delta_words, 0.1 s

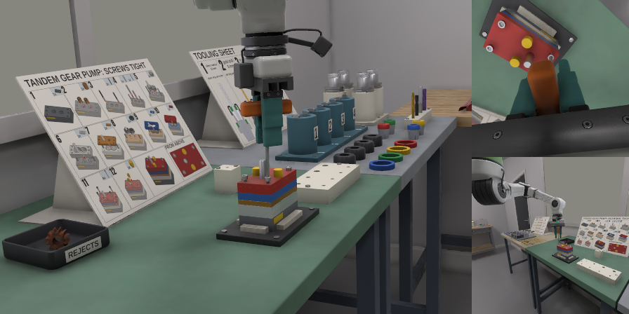R 40 170 912, -1 100 0, 31 0 -95, 21. Base. Camera 1169, -1 21 98, 100 6 0

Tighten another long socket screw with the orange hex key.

R down 1 near 2 cw 23 close 21 B500500500
